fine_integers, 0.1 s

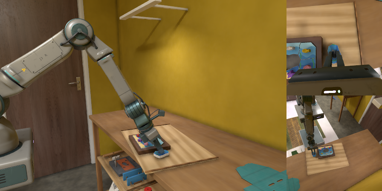R 661 -116 40, 47 -9 -88, -19 -98 0, 13. Camera 212 -793 423, 48 86 -17, 87 -49 -4
66118,-11621,3968,29862,-2791,7580,1306

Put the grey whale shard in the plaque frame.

66100,-10835,6504,29561,-3900,7603,9
